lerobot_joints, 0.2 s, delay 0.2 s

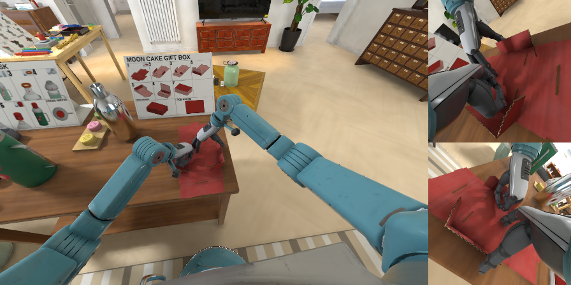R joints 60 10 -42 70 59 -86 -52, 552 -59 785, 0 -15 -99, 4 99 -15, 96, tips 15 -15 122, 21 106 124, 5 103 125. L joints 37 16 -41 103 27 -74 6, 506 45 765, 1 0 -100, -77 64 -1, 0, tips 17 -41 106, 20 -50 107, 6 -45 63. Torso joints 236. Base. Camera 172 -13 1285, 63 -11 -77, -17 -99 0
{"right_j1.pos": 59.7, "right_j2.pos": 10.3, "right_j3.pos": -41.7, "right_j4.pos": 69.7, "right_j5.pos": 59.4, "right_j6.pos": -85.7, "right_j7.pos": -51.6, "right_grip.pos": 100, "right_thumb_x.pos": 15.0, "right_thumb_y.pos": -14.7, "right_thumb_z.pos": 122.1, "right_index_x.pos": 20.7, "right_index_y.pos": 106.1, "right_index_z.pos": 123.9, "right_middle_x.pos": 4.6, "right_middle_y.pos": 103.2, "right_middle_z.pos": 125.1, "left_j1.pos": 37.5, "left_j2.pos": 16.4, "left_j3.pos": -40.6, "left_j4.pos": 103.2, "left_j5.pos": 27.1, "left_j6.pos": -74.4, "left_j7.pos": 6.0, "left_grip.pos": 0, "left_thumb_x.pos": 17.2, "left_thumb_y.pos": -41.0, "left_thumb_z.pos": 105.8, "left_index_x.pos": 19.6, "left_index_y.pos": -50.2, "left_index_z.pos": 106.9, "left_middle_x.pos": 6.4, "left_middle_y.pos": -45.2, "left_middle_z.pos": 62.6, "t1.pos": 236.0, "forward.pos": 0.0, "left.pos": 0.0, "turn_left.pos": 0.0}

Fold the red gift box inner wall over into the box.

{"right_j1.pos": 59.7, "right_j2.pos": 9.9, "right_j3.pos": -42.3, "right_j4.pos": 68.6, "right_j5.pos": 58.8, "right_j6.pos": -85.7, "right_j7.pos": -51.6, "right_grip.pos": 100, "right_thumb_x.pos": 15.0, "right_thumb_y.pos": -10.2, "right_thumb_z.pos": 123.3, "right_index_x.pos": 20.7, "right_index_y.pos": 106.2, "right_index_z.pos": 124.5, "right_middle_x.pos": 3.6, "right_middle_y.pos": 110.8, "right_middle_z.pos": 125.1, "left_j1.pos": 39.7, "left_j2.pos": 16.0, "left_j3.pos": -39.9, "left_j4.pos": 106.9, "left_j5.pos": 28.1, "left_j6.pos": -79.8, "left_j7.pos": 7.7, "left_grip.pos": 0, "left_thumb_x.pos": 17.7, "left_thumb_y.pos": -41.1, "left_thumb_z.pos": 102.9, "left_index_x.pos": 19.6, "left_index_y.pos": -53.3, "left_index_z.pos": 104.1, "left_middle_x.pos": 6.4, "left_middle_y.pos": -44.7, "left_middle_z.pos": 66.6, "t1.pos": 235.6, "forward.pos": 0.0, "left.pos": 0.1, "turn_left.pos": 0.0}
